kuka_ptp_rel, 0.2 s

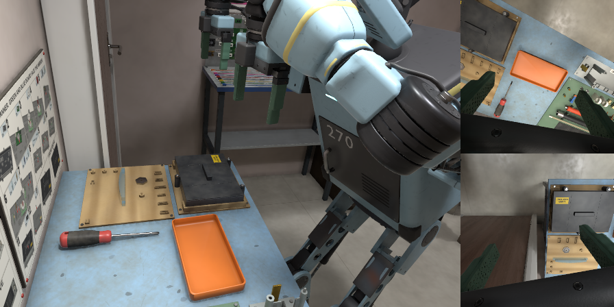R joints 31 123 20 120 130 -92 36, 336 -366 1164, 1 0 -100, 0 100 0, 110. L joints 131 8 -66 87 -76 116 -94, 430 -3 1175, 1 0 -100, 0 100 0, 110. Torso joints 414. Base. Camera 779 495 1399, -46 -75 -48, -87 48 9

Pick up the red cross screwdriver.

R: PTP_REL {A1 -3.47, A2 0.35, A3 0.12, A4 -0.51, A5 -0.41, A6 0.78, A7 -0.38}
L: PTP_REL {A1 -2.15, A2 -0.07, A3 -0.66, A4 -0.85, A5 -0.44, A6 -0.46, A7 -1.07}
SET_torso({t1 12.3})
